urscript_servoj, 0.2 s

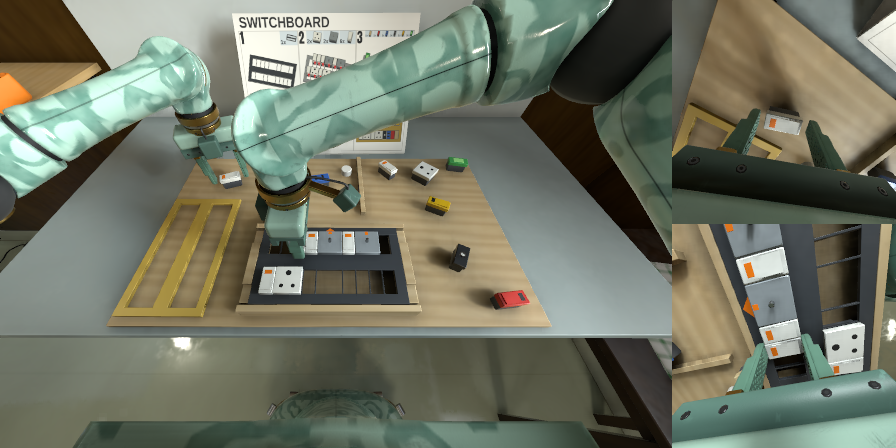R joints 126 -1 -107 99 132 -84 29, 427 65 853, 0 -1 -100, -100 0 0, 44. L joints 99 40 -78 83 123 -118 -79, 611 248 842, 0 0 -100, 33 -94 0, 60. Torso joints 177. Base. Head 0 54. Camera 215 0 1198, 58 0 -81, 0 -100 0
servoj([2.2001, -0.0155, -1.8720, 1.7320, 2.2978, -1.4659, 0.4989]) # right
rq_move(153) # right
servoj([1.7246, 0.6931, -1.3655, 1.4457, 2.1471, -2.0601, -1.3708]) # left
rq_move(116) # left
set_torso([0.177])
set_base([0.000, 0.000, 0.0000])
set_head([-0.0002, 0.9499])

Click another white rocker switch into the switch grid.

servoj([2.1993, -0.0158, -1.8720, 1.7321, 2.2972, -1.4660, 0.4991]) # right
rq_move(174) # right
servoj([1.7255, 0.6936, -1.3652, 1.4438, 2.1484, -2.0613, -1.3724]) # left
set_base([0.000, 0.000, -0.0001])
